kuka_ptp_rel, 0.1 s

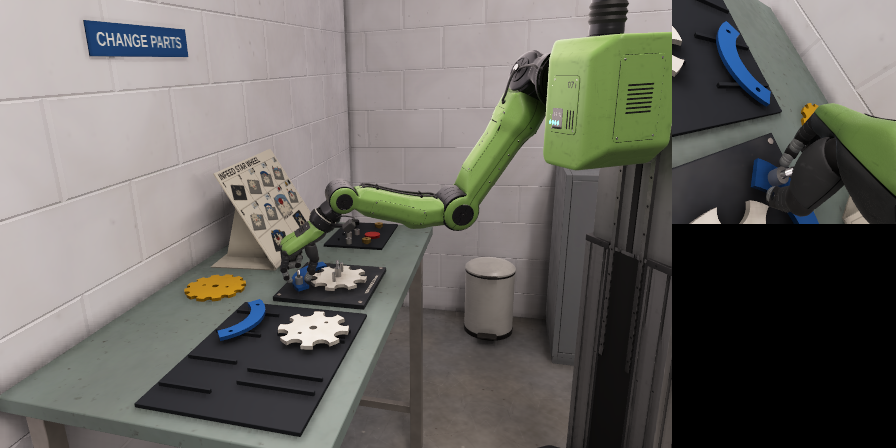R joints 25 9 82 -69 -4, 626 -257 41, 2 -19 -98, 100 -1 2, 15, tips 15 26 124, 15 68 125, 7 43 70, -10 40 63. Torso joints 785. Base. Camera 804 878 512, -23 -93 -29, -97 25 -5

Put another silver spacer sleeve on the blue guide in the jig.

GRIP(16.3)
SET_middle({middle_x 0.0, middle_y 0.1, middle_z 1.8})
